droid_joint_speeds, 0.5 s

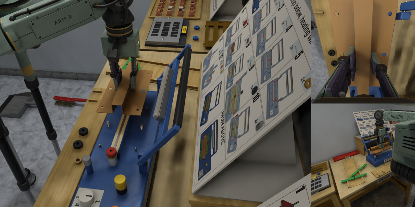R joints 84 106 -70 115 113 -100 -54, 598 -159 167, 0 0 -100, 100 -1 0, 26. Torso joints 604. Base. Camera 793 -821 660, -13 76 -64, 99 14 -4

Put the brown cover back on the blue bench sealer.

[0.12, -0.07, -0.05, -0.13, -0.11, -0.04, -0.27, 0.83, -0.001, 0.000, 0.000, 0.000]
